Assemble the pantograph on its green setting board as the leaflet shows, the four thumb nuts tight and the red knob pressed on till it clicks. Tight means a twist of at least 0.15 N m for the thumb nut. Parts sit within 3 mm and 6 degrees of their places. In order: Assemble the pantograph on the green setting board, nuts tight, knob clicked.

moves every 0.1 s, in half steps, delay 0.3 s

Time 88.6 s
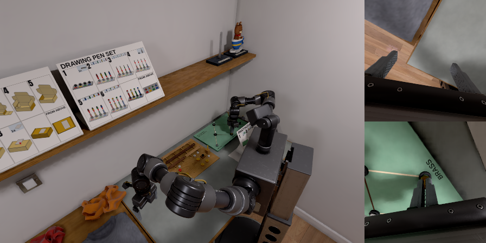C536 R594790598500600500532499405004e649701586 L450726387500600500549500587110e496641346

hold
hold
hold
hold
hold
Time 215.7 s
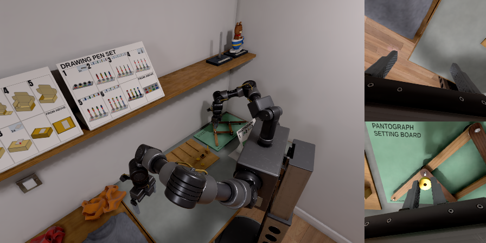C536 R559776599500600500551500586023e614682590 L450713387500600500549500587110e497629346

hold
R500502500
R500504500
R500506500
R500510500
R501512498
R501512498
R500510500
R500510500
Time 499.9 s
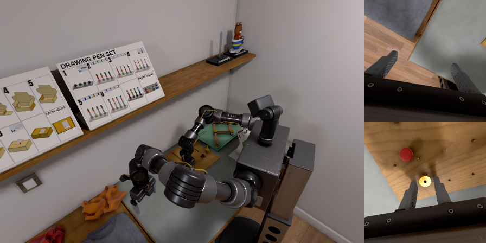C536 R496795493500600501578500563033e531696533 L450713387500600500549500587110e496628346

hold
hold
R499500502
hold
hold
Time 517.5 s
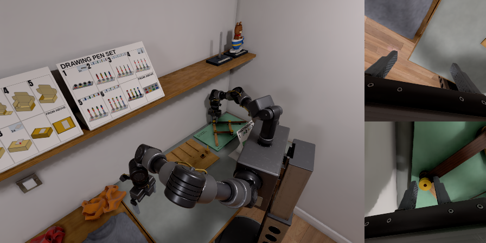C536 R560787634500600500595500468033e595694588 L450713387500600500549500587110e496628346

R500498500500502500497
R500500500
hold
R500500500500500500497
R500500500500500500497
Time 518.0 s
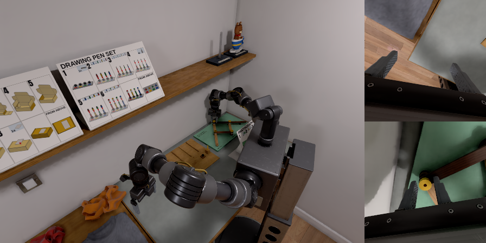C536 R560787634501600500596499473033e595694588 L450713387500600500549500587110e496628346

R500500500500500500497
R500500500500500500497
R500498500500500500497
hold
R500500500500500500497
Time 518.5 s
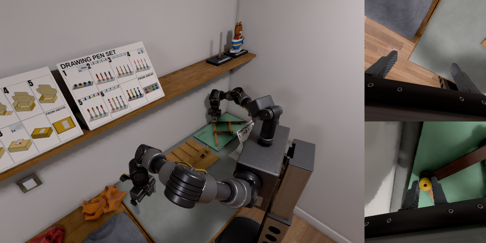C536 R560787634501600500596499473025e595694588 L450713387500600500549500587110e496628346

R500500500502500501497
R500500500502500501497
R500500500500500500497
R500500500500500500497
R500500500500500500497
R500498500500500500497
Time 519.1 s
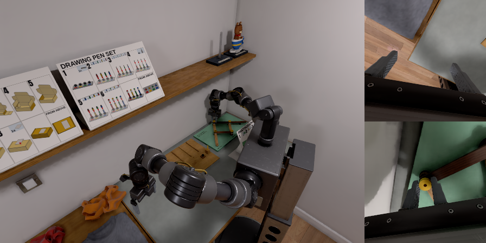C536 R560787634500600500596500473024e596694588 L450713387500600500549500587110e496628346

R500500500500500500497
R500500500500502500497
R500498500500516500497
R500498500500536500497
R500498500500564500500
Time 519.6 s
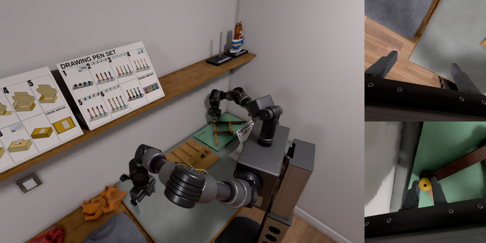C536 R560787634500600500596500473024e595694588 L450713387500600500549500587110e496628346

R500500500499584502500
R500500500500592500500
R500500500500594500500
R500500500500594500500
R500500500502594501500
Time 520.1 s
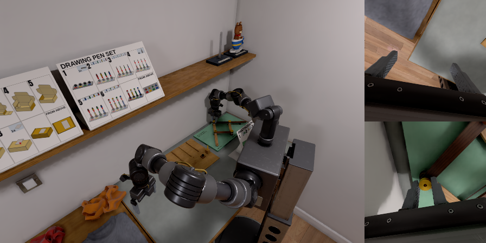C536 R560787634500600500569500428024e595697588 L450713387500600500549500587110e496628346

R500500500500594500500
R500500500500594500500
R500500500500596500500e498502499
R500500500500596500500
R500500500500594500500e502496501
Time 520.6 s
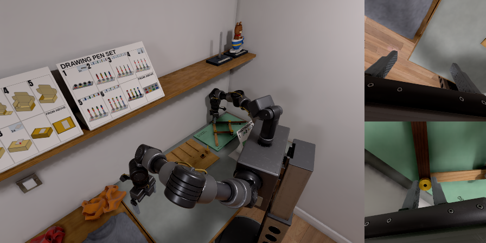C536 R560787634500600500497500400024e595700587 L450713387500600500549500587110e496628346

R500500500500594500497 Le498498499
R500500500500594500497
R500500500500596500500e501500498
R500500500502594501500
R500500500502590501497e507496504
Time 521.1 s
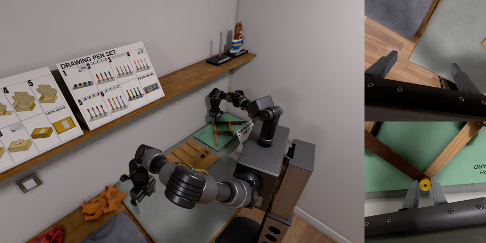C536 R560787634500600499426500433024e594700587 L450713387500600500549500587110e496628346

R500500500500576500497
R500500500500558500500
R500500500500534500500
hold
R500500500500502500497
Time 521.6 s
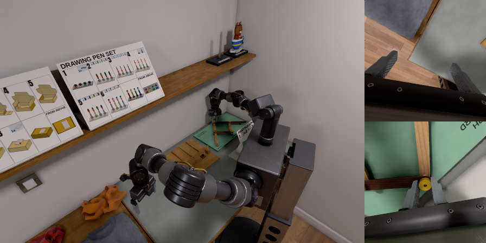C536 R560787634500600500400500495024e595700587 L450713387500600500549500587110e496628345

R500500500500500500497
R500500500500500500497
R500500500500500500509
hold
hold
hold
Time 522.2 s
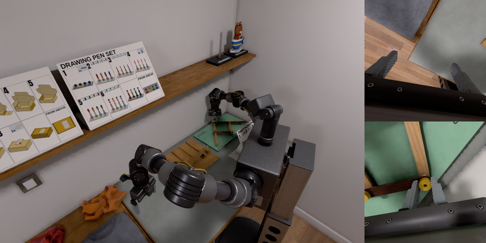C536 R560787634500600500400500501024e595701587 L450713387500600500549500587110e496628345

R500500500500488500500
R500498500500470500500
R500498500500442500500
R500498500500418500500
R500500500500402500500
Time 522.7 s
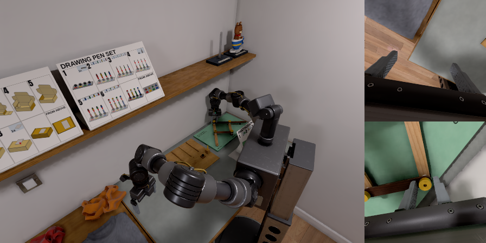C536 R560787634500600500400500496033e595700587 L450713387500600500549500587110e496628345

R500500500500396500500e504480502
R500500500500394500500
R501500498500392500500
R500498500500394500500
R500498500500394500500
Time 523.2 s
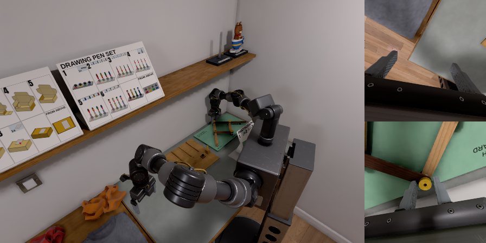C536 R560787634500600500428500430033e595697588 L450713387500600500549500587110e496628346

R500500500500394500500
R500500500500392500500e500498500
R500500500500394500500
R500500500500394500500e500502500
R500500500500392500500
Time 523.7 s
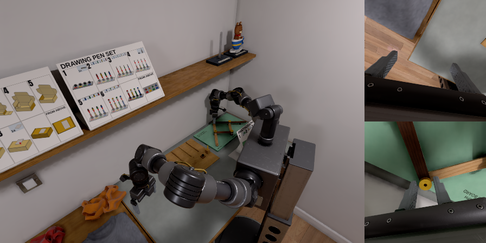C536 R560787634500600500510500401033e595694588 L450713387500600500549500587110e496628346

R500500500500392500500e500504500
R500498500500404500500
R501500498500424500500
R500500500500450500500
R500500500500476500500e500504500
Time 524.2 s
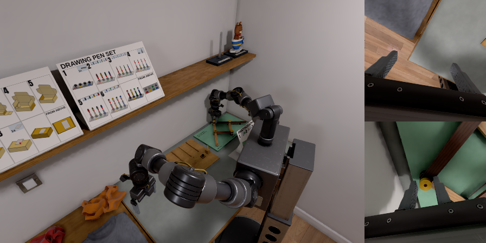C536 R560787634500600500584500446033e595694588 L450713387500600500549500587110e496628346

hold
hold
R500498500500500500497
R500500500500500500497
R500500500500500500497
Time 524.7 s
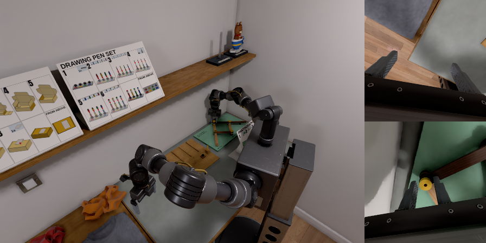C536 R560787634500600500596500473033e595694588 L450713387500600500549500587110e497628346

hold
R500500500500500500497
hold
R500500500500500500497
hold
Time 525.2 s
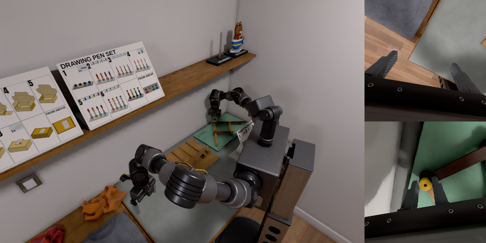C536 R560787634500600500596500473024e595694588 L450713387500600500549500587110e497628346

R500500500500500500497
R500500500500500500497
R500500500502500501497
R500500500502500501497
R500500500500500500497
R500500500498500499497
R500500500500500500497
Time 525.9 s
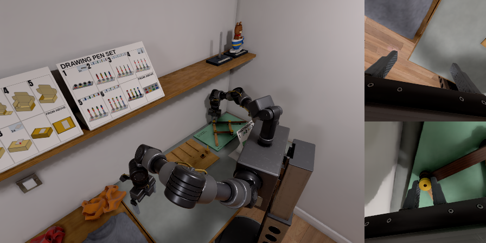C536 R560787634500600500596500473023e596694588 L450713387500600500549500587110e497628346

R500500500500500500497
R500500500500504500497
R500498500500518500497
R500498500500538500497
R500498500500562500497
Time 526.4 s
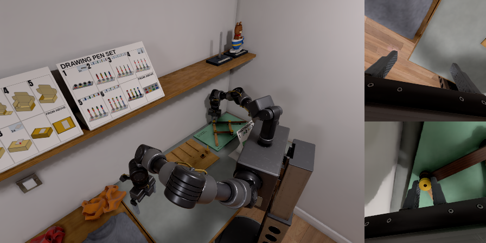C536 R560787634500600500596500473023e595694588 L450713387500600500549500587110e497628346

R501500498500582500497
R500500500500592500497
R500500500500594500497
R500500500500596500497
R500500500500594500497
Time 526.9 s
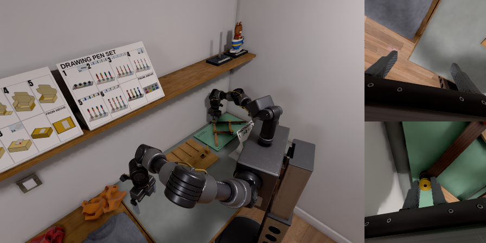C536 R560787634500600500569500428023e596697588 L450713387500600500549500587110e497628346

R500500500500594500497
R500500500500594500497
R500500500500596500500e498500499
R500500500500596500497
R500500500500596500497e500496500
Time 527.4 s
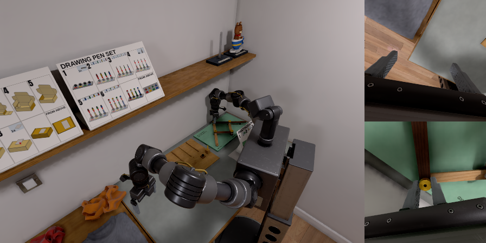C536 R560787634500600500497500400023e595701588 L450713387500600500549500587110e497628346

R500500500500594500497
R500500500500594500497e502498501
R500500500500594500497
R500500500500594500500e502498501
R500500500500592500497 L500500500
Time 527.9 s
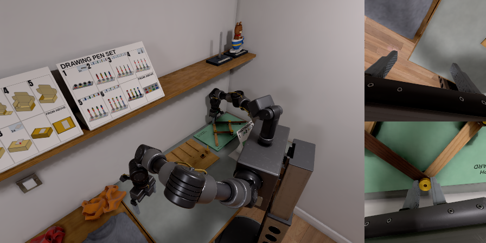C536 R560787633500600499426500433023e595700587 L450713387500600500549500587110e496628346

R500500500500578500500e502496501
R500500500502558501497
R500500500502532501500
hold
hold
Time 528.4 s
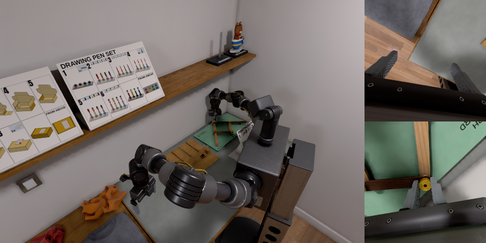C536 R560787633500600500400500495023e595700588 L450713387500600500549500587110e496628346

hold
R499500502500500500515
R499500502500500500510
hold
R500500500
R500500500500490500500
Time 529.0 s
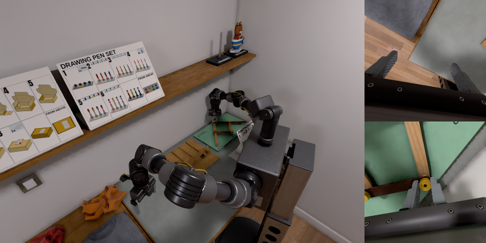C536 R560787633500600500400500501023e595700588 L450713387500600500549500587110e496628346

R501498498500470500500
R500498500500442500500
R500498500500418500500
R500500500500402500500
R501500498500394500500
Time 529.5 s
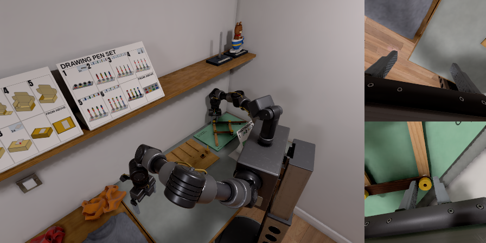C536 R560787634500600500401500488033e596700588 L450713387500600500549500587110e496628346

R502500501500394500500e500480500
R500500500500392500500
R500500500500394500500
R501500498500394500500
R500498500500394500500
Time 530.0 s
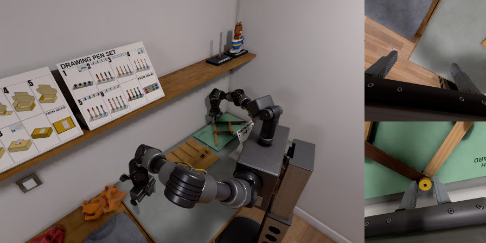C536 R560787634500600500442500418033e595696588 L450713387500600500549500587110e496628346

R501500498500394500500e500498500
R500500500502392501500
R502500501500394500500e500504500
R500498500500394500500
R500498500500394500500e500506500
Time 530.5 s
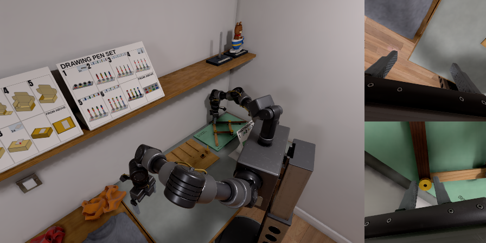C536 R560787633500600500528500404033e596694588 L450713387500600500549500587110e496628346

R498498499502404501500
R500502500500422500500
R500500500500450500500
R500498500500476500500
hold
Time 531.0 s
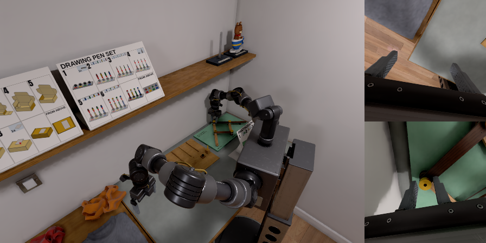C536 R560787634500600500591500458033e596694588 L450713387500600500549500587110e496628346

R500500500
R500500500500500500497
hold
R500500500
R500500500500502500497
hold
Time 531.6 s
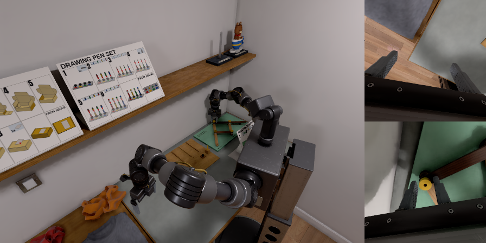C536 R560787634500600500596500474033e596693588 L450713387500600500549500587110e496628346

R500500500500500500497
hold
R500500500500500500497
hold
R500500500500500500497
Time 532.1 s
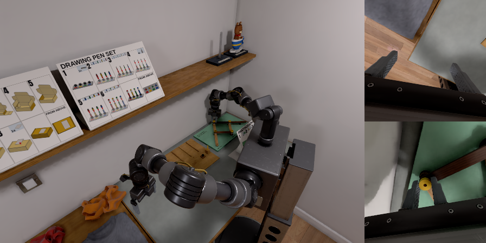C536 R560787634500600500596500473025e595694588 L450713387500600500549500587110e496628346

R500500500500500500497
R500500500500500500497
R500500500500500500497
R500500500500500500497
R500500500500500500497
R500500500500502500497
R500500500500518500497
R500500500500538500497
R500500500500562500497
R500500500500582500497
R500500500500592500497
R500500500500594500497
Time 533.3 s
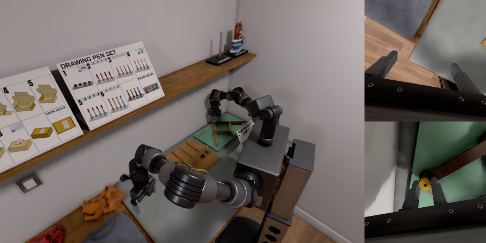C536 R560787634500600500591500458024e595695588 L450713387500600500549500587110e496628346

R500500500500594500500
R500502500500596500500
R500502500500596500497
R500500500500594500500
R500502500500594500497e498506499
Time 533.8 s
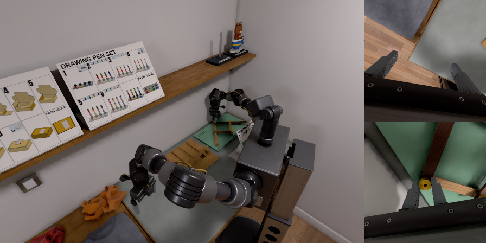C536 R560787634500600500536500407024e595699588 L450713387500600500549500587110e496628346

R500502500500596500497
R500502500500594500500e498500499
R500502500500594500497
R500502500500594500500e502498501
R500502500500596500497
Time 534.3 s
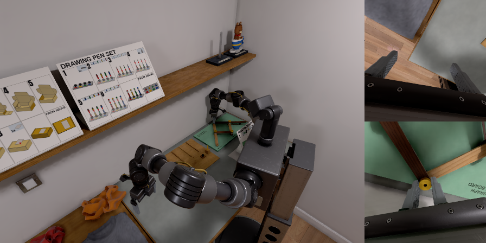C536 R560787634500600500457500410024e595700587 L450713387500600500549500587110e496628346

R500502500500594500500e500498500
R500502500500592500500
R500502500500576500500e502496501
R500502500500558500497
R500502500500532500500
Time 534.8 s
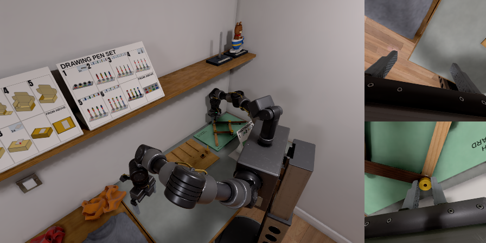C536 R560787634500600500406500467024e595700587 L450713387500600500549500587110e496628346

hold
hold
hold
R500502500500500500514
R500502500500500500509
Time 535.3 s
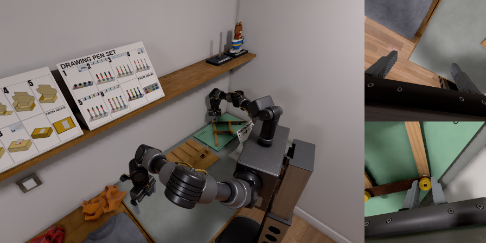C536 R560787633500600500400500501024e595700588 L450713387500600500549500587110e497628346

hold
R500500500
R500498500499488502500
R500498500499470502500
R500498500500444500500
R500500500500418500500
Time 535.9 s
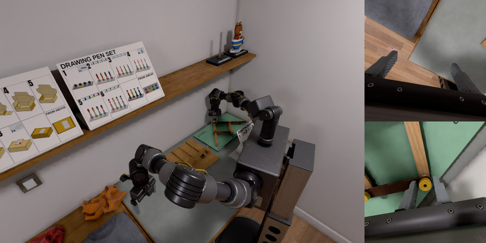C536 R560787633500600500400500501033e595700588 L450713387500600500549500587110e497628346

R500500500500400500500
R500500500500394500500
R500498500500392500500
R500498500500392500500e500478500
R500498500500394500500
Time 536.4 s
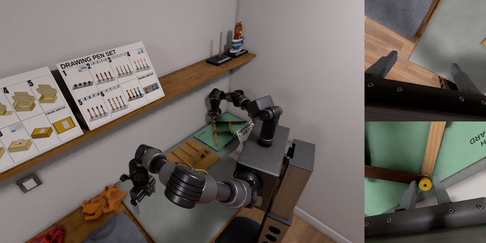C536 R560787634500600499417500444033e595698588 L450713387500600500549500587110e497628346

R501500498500394500500
R500500500500394500500
R500500500500394500500e502498501
R500500500500394500500e504506502 Le496496498
R502500501500394500500
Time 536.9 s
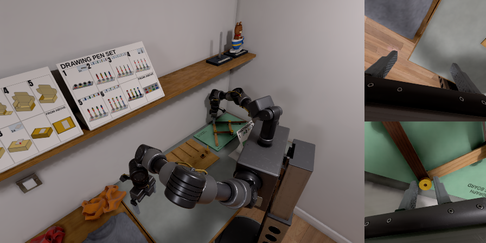C536 R560787633500600500493500400033e595694588 L450713387500600500549500587110e497629346

R500498500500394500500e500498500
R501502498500394500500
R498498499500404500500e503502499
R500498500500424500500
R502500501500450500500
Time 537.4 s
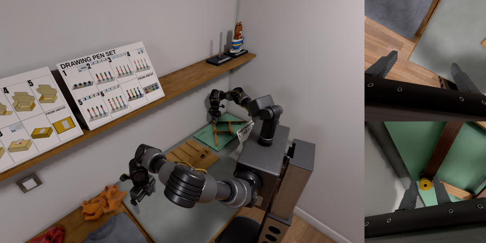C536 R560787633501600500573499432033e595694588 L450713387500600500549500587110e497629346

hold
R500500500
R500500500500500500500
R500500500500500500497
hold
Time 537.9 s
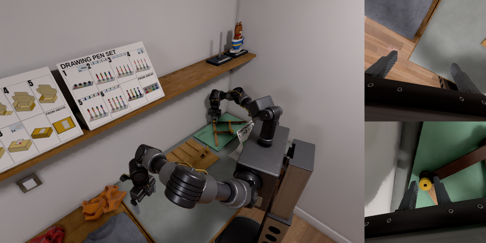C536 R560787634500600500596500473033e595694588 L450713387500600500549500587110e497629346

R501500498500500500497
R501500498500500500497
hold
R500500500500500500497
hold
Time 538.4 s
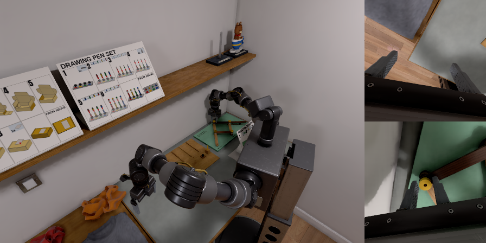C536 R560787634500600500596500473027e596694588 L450713387500600500549500587110e497629346

R500500500500500500497
hold
R500500500500500500497
R500500500500500500497
R500500500500500500497
R500500500500500500497
R500500500500500500497
R500500500500500500497
R500500500500502500497
R500500500500518500497
R500500500500538500497e502514501
R500500500500562500497
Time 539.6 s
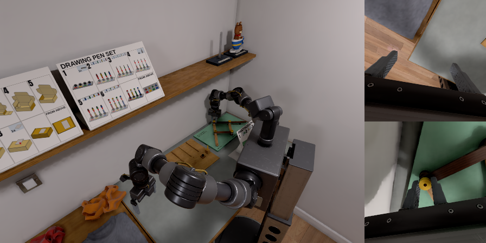C536 R560787634500600500596500473024e595694588 L450713387500600500549500587110e497629346

R500500500500582500500
R500500500500592500500
R500500500500596500500
R500500500502596501500
R500500500500594500500
